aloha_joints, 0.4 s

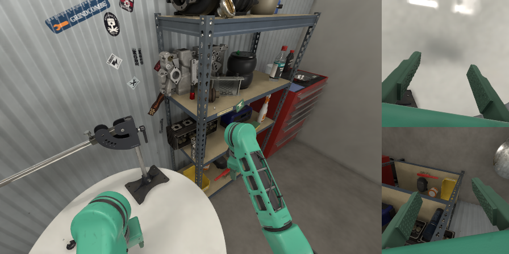R joints 23 -8 61 68 105 146 76, 438 -493 75, 2 -28 -96, -25 93 -28, 85. L joints -29 10 47 62 107 157 125, 489 -6 70, 9 5 -99, 24 97 7, 79. Torso joints 307. Base. Camera 264 -58 629, 58 -53 -61, -67 -74 0
[-0.499, 0.174, 0.829, 1.076, 1.864, 2.733, 2.174, 0.76, 0.410, -0.144, 1.065, 1.185, 1.838, 2.555, 1.322, 0.82, 0.307, 0.000, 0.000, 0.000]

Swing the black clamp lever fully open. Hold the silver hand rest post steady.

[-0.546, 0.177, 0.817, 1.109, 1.882, 2.594, 2.046, 0.60, 0.291, -0.214, 0.993, 1.362, 1.849, 2.272, 1.362, 0.51, 0.307, 0.000, 0.000, 0.000]
